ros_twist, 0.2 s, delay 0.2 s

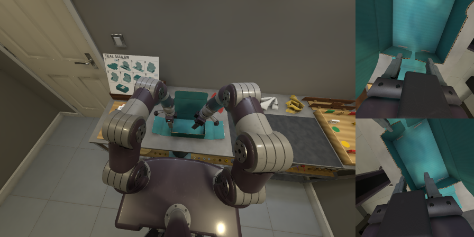R 428 -69 132, 0 31 -95, 96 -28 -9, 49. L 456 99 83, 2 -5 -100, -100 -2 -2, 65. Base. Head 6 58. Camera 6 7 858, 53 6 -85, 10 -99 0

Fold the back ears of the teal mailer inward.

right_twist: {linear: {x: 0.027, y: -0.219, z: -0.025}, angular: {x: 0.11, y: 0.30, z: -0.91}}
right_gripper: {position: 0.020}
left_twist: {linear: {x: 0.001, y: -0.002, z: 0.000}, angular: {x: 0.00, y: 0.00, z: 0.00}}
left_gripper: {position: 0.067}
cmd_vel: {linear: {x: 0.000, y: 0.000}, angular: {z: 0.00}}
head: {pan: 0.00, tilt: 0.00}
